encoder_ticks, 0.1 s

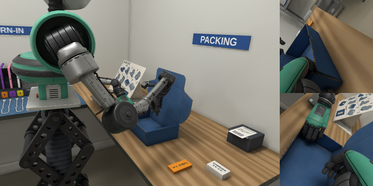R joints 29 24 -31 98 60 -84 -49, 441 -70 126, 4 -5 -100, 10 99 -5, 32, tips 15 24 125, 21 70 126, 4 70 125, -13 70 122, -27 72 109. L joints 6 44 -35 110 65 -52 -63, 359 109 22, 23 -4 -97, -5 100 -5, 3, tips 15 -39 122, 21 -57 125, 3 -58 124, -12 -59 120, -28 -58 109. Torso joints 372. Base. Camera -31 -903 524, 40 87 -30, 91 -41 4
2372,2323,1694,3166,2729,1089,1492,32,15,24,125,21,70,126,4,70,125,-13,70,122,-27,72,109,2114,2546,1650,3296,2787,1452,1331,3,15,-39,122,21,-57,125,3,-58,124,-12,-59,120,-28,-58,109,372,0,0,2048

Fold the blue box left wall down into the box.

2438,2263,1659,3105,2700,1062,1550,32,15,24,125,21,70,126,4,70,125,-13,71,122,-27,72,109,2112,2546,1651,3295,2787,1455,1330,0,21,-66,109,20,-39,116,5,-48,119,-12,-58,120,-27,-55,108,372,0,0,2048
